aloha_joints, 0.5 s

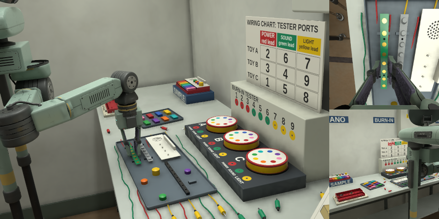R joints 97 90 -83 133 -86 95 -58, 528 -178 27, 0 0 -100, 100 7 0, 17. Torso joints 618. Base. Camera 420 -1267 522, 20 93 -31, 97 -24 -9
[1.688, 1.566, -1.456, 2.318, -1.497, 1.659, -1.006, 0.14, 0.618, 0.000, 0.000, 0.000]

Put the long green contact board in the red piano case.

[1.683, 1.605, -1.377, 2.304, -1.415, 1.692, -1.006, 0.08, 0.618, 0.000, 0.000, 0.000]
